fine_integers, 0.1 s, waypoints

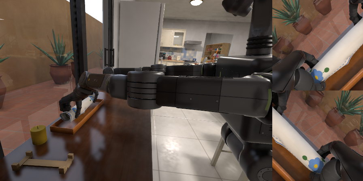R 784 -166 826, 8 1 -100, 94 34 8, 30, tips 15 24 124, 23 69 126, 7 68 125, -10 40 64, -21 40 58. L 758 33 828, 9 1 -100, -99 8 -8, 31, tips 16 -23 125, 24 -70 126, 7 -68 125, -10 -40 64, -21 -40 58. Base. Camera 331 531 1145, 21 -94 -28, -97 -23 6
78401,-16648,82590,17747,25176,890,2971,1533,2363,12439,2349,6896,12566,661,6773,12523,-992,4042,6439,-2147,3957,5793,75766,3344,82758,-20844,22536,-775,3070,1556,-2337,12454,2374,-6996,12569,673,-6818,12488,-1016,-4035,6437,-2140,-3956,5806,0,0,0

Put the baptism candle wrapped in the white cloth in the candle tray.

78339,-16575,81236,17732,25226,850,2563,1512,2663,12410,2273,6477,12475,657,6742,12532,-1000,4058,6434,-2066,3955,5747,75704,3390,81455,-20832,22573,-704,2724,1500,-2627,12398,2316,-6583,12474,676,-6824,12485,-1016,-4040,6417,-2064,-3965,5677,20,-12,-1
